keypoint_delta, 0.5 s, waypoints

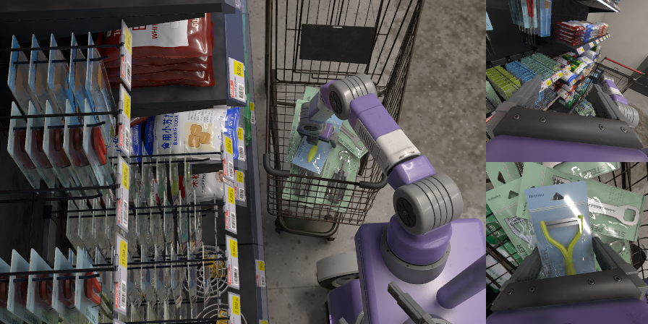R 241 1863 880, 20 97 15, 91 -13 -39, 94. L 206 1064 195, -55 25 79, 82 3 57, 94. Camera 2379, 0 92 39, 100 0 0

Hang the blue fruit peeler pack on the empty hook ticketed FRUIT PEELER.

R500489500511500496496499501 L500500501499500500499500500
